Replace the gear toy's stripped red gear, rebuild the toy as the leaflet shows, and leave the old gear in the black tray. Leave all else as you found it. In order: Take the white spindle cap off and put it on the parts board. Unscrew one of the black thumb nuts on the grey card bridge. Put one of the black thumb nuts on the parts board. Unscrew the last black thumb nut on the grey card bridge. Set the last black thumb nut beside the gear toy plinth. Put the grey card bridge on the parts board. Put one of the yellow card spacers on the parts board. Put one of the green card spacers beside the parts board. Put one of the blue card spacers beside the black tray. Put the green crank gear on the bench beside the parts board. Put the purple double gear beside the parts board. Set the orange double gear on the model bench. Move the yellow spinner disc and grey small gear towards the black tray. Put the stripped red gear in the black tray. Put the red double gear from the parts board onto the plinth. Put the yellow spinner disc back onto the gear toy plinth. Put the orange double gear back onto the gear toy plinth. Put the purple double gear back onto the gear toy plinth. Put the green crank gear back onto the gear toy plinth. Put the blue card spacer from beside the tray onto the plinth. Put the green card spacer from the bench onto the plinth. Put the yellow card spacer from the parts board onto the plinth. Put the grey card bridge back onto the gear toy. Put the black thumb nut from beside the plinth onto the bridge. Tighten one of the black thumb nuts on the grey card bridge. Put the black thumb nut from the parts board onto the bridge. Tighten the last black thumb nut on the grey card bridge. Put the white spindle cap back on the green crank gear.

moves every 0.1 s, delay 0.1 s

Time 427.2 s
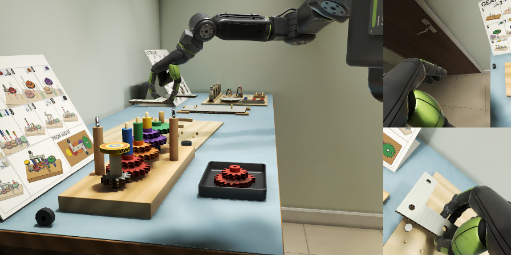C512 R480535529499600500403499525027t515527624i523569625m506569625r490542556l478541551e577486549 L507459396500600499594500535096t515512623i521394624m504394625r487393622l472396602e551444339

R494490448e468482499
R494489449e466476498
R495489449499499499500e463476495
R496489448t500517495r500501499
R496490448
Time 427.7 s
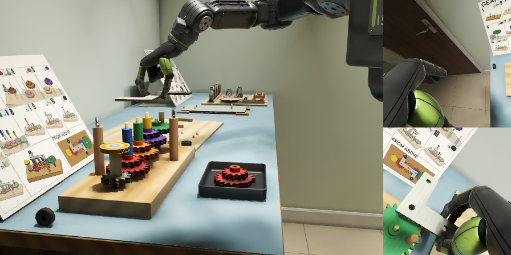C512 R476531503500600500403500523027t515527624i523569625m506569625r490542556l478541551e562477548 L507459396500600499594500535096t515512623i521394624m504394625r487393622l472396602e551443339

R496492447
R496494447
R495495447500499500500
R495497447
R495498449
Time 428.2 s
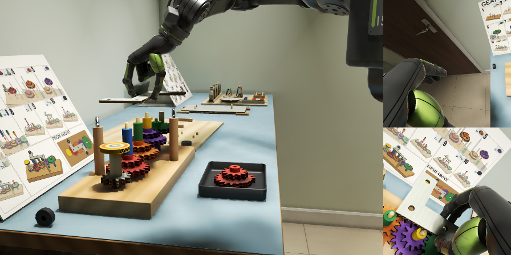C512 R472528471500600500403500523027t514527624i523569625m506569625r490543556l478541551e532462532 L507459396500600499594500535096t515512623i521394624m504394625r487393622l472396602e551443339

R496499454
R498503469
R501509484
R501506494499499501500
hold
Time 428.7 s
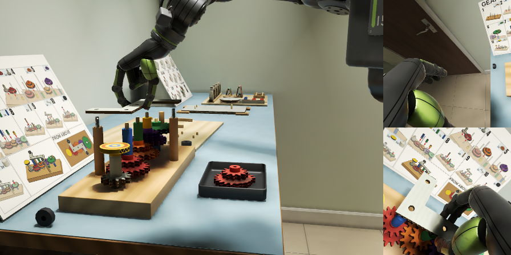C512 R471531457500600500403500522027t514527624i523569625m506569625r490543556l478541551e521460521 L507459396500600499594500535096t515512623i521394624m504394625r487393622l472396602e551443339

hold
hold
hold
hold
R501499500
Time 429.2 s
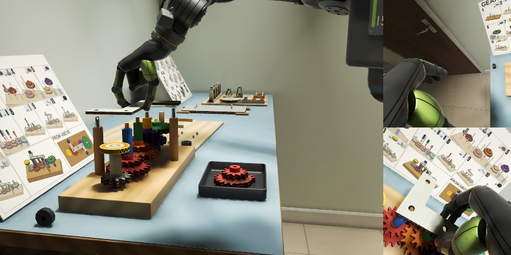C512 R471531457500600500402500522027t514527624i523569625m506569625r490543556l478541551e521460521 L507459396500600499594500535096t515512623i521394624m504394625r487393622l472396602e551443339

hold
hold
R501499500
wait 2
R502501499500501500500
R502502498500502500500
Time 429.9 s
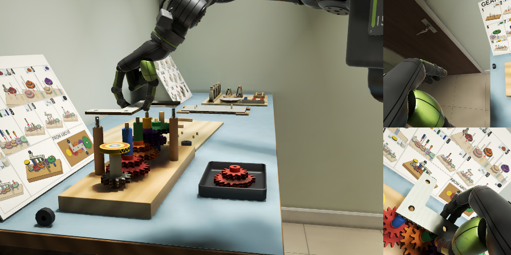C512 R470531457500600500402500522027t514527624i523569625m506569625r490543556l478541551e521460521 L508459396500600499594500535096t515512623i521394624m504394625r487393622l472396602e551443339

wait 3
R502499500
hold
R502500499
R502502499
R502503499
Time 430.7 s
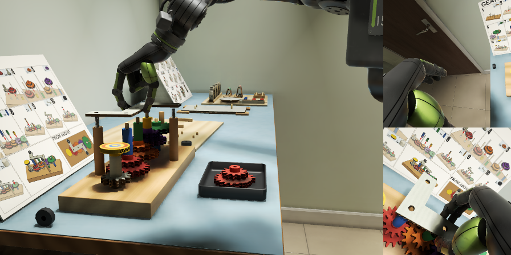C512 R471532457500600500403500523027t514527624i523569625m506569625r490543556l478541551e520461521 L508458396500600499594500535096t515512623i521394624m504394625r487393622l472396602e551443339

R501503500
R501503500
R501503499t502517495m500491497
R501503499
R501504500
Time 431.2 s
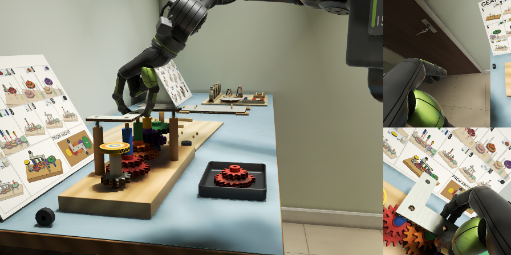C512 R471535457500600500403500524027t514527624i523569625m506569625r490543556l478541551e520462520 L508458396500600499594500535096t515512623i521394624m504394625r487393622l472396602e551443339

R501504500
R500503499
R500503499
R501503500
R501503500
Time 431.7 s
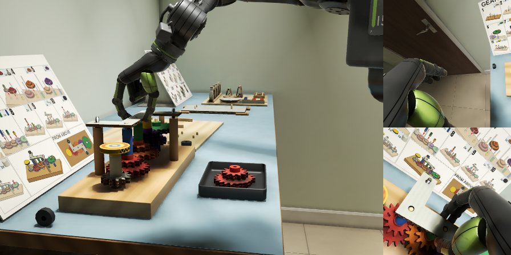C512 R471537456500600500403500523027t514527624i523568625m506569625r490543556l478541551e520463520 L508458396500600499594500535096t515512623i521394624m504394625r487393622l472396602e551443339

hold
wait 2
Rt501509498i500496499m500496499
Rt500499500i500499500m500499500
Rt500498500i500502500m500502500
R502499499t500497500i500504500m500504500
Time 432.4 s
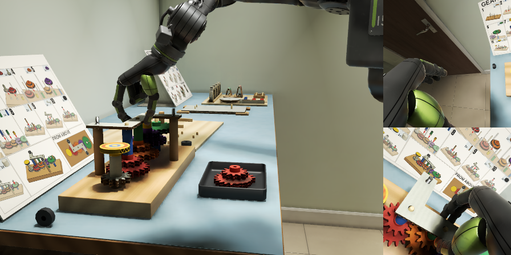C512 R470538457500600500403500523029t514525624i524568625m506569625r490543556l478541551e519463520 L508459396500600499594500535096t515512623i521394624m504394625r487393622l472396602e551443339

Rt500493500i500508500m500509500r500499502l500499501
Rt500492500m500506500r500498506l501497503
Rt501495500r500499504l501498505
Rr500497504
Rr500498504
